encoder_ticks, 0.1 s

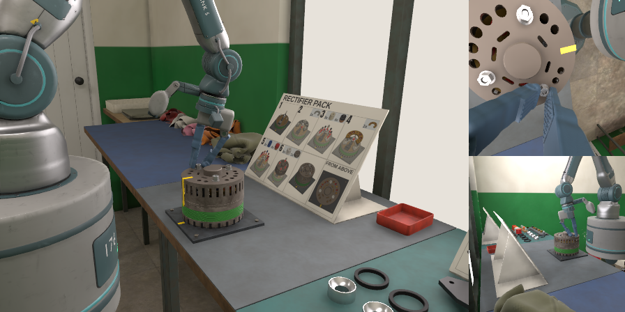R joints -34 30 124 17 38 -64, 329 257 132, -26 4 -97, -96 10 26, 12. Torso joints 255. Camera 328 -631 399, 10 96 -27, 99 -11 0
1657,2389,3462,2236,2481,1324,12,255

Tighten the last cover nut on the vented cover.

1657,2391,3459,2235,2483,1325,9,255
